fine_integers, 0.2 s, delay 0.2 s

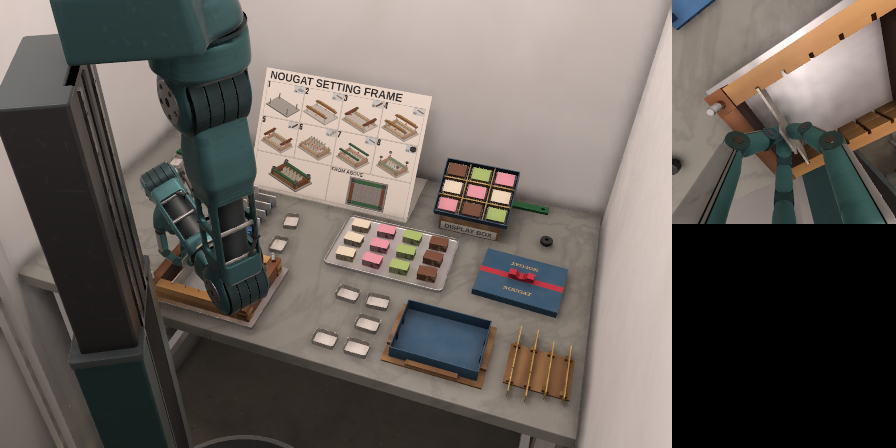R -21 268 54, 4 -7 -100, -1 -100 7, 1, tips 0 -7 152, 10 6 153, -7 4 152. Base. Camera 119 -835 1012, 13 77 -63, 99 -17 0
-2095,26755,5425,30673,-135,571,104,0,-747,15183,986,569,15315,-660,381,15204,0,0,0

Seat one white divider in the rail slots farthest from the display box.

-2124,26699,5269,30709,-124,612,0,0,-942,15079,686,369,15015,-659,381,15003,0,0,0
